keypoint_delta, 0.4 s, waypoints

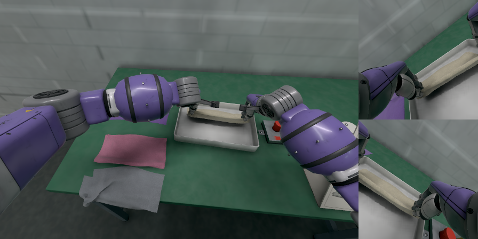R 257 472 410, 1 100 7, 17 -7 98, 0, tips 16 39 125, 24 47 125, 6 48 126, -10 43 56. L 54 470 444, 1 100 7, -16 7 -98, 0, tips 13 -39 125, 23 -46 124, 7 -49 126, -10 -44 56. Base. Head 12 50. Camera 541, 0 77 64, 100 0 0

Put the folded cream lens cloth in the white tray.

R498512488498499479499502488t506545472i491479488m496477484r500500500 L498511488497500483497503483t509452471i492520489m496523484r500500500
